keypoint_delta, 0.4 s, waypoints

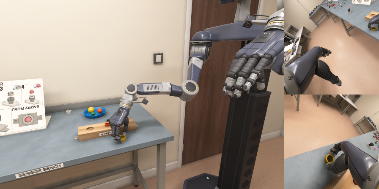R -107 418 685, 0 100 0, -53 0 -85, 27, tips 15 25 124, 23 68 125, 6 66 125, -10 40 60, -21 39 54. L 261 105 394, 0 100 0, 93 0 36, 96, tips 15 12 123, 21 -106 124, 4 -106 125, -13 -107 122, -28 -104 102. Base. Camera 439, -1 29 96, 100 2 0

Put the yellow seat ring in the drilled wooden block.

R500490501491500488507500513t501513497i499494499m500494498r500501497l500501498 L500500500 B500500500
